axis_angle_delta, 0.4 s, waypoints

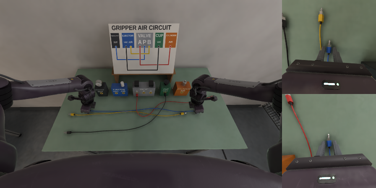R 462 -380 20, 0 -34 -94, -100 0 0, 25. L 465 364 18, 1 34 -94, 100 -6 0, 25. Base. Head 0 56. Camera 129 0 709, 56 0 -83, 0 -100 0

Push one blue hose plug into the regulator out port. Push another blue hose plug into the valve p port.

right position: 0.0 -0.1 -0.2; rotation: 0.08 -0.99 0.07 0.5; gripper: 0.0
left position: 0.0 0.1 -0.1; rotation: -0.20 -0.98 0.05 0.1; gripper: 0.0
